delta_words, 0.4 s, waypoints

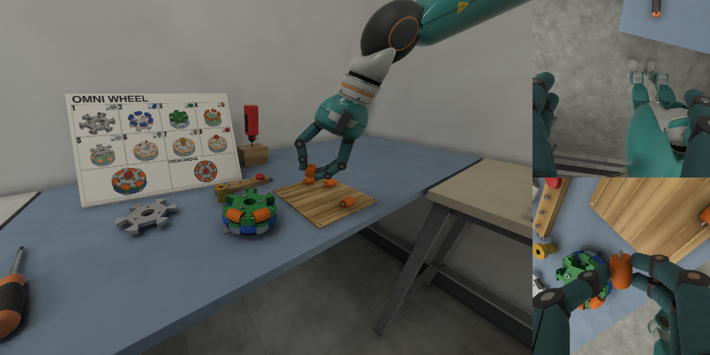R 99 147 354, -31 93 20, 90 35 -27, 18, tips 0 -18 145, 12 17 146, -12 16 147. L -346 -184 -52, 0 100 0, 77 0 64, 126, tips 0 75 145, 12 -74 147, -12 -74 147. Base. Head -40 26. Camera 269, 0 43 90, 100 0 0

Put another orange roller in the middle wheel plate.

R left 78 down 26 near 28 tipaway 4 ccw 20 tipleft 10 close 15t500511497i500493498m500492497 L right 0 B500499500
